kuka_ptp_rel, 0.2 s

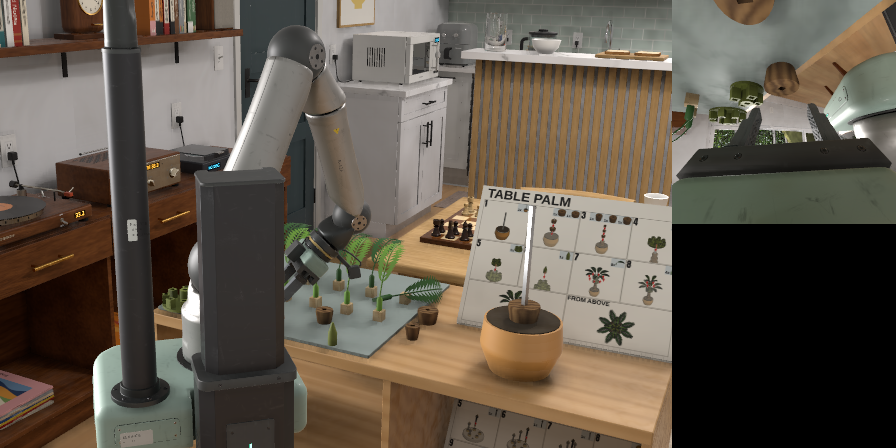R joints 54 24 -1 135 30 62 15, 255 -133 78, 5 70 -71, -100 7 0, 62. Torso joints 516. Base. Camera -1272 202 686, 92 -28 -28, -28 -96 2

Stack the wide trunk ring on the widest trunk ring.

PTP_REL {A1 -0.10, A2 0.01, A3 0.10, A4 0.08, A5 0.15, A6 -0.12, A7 0.04}
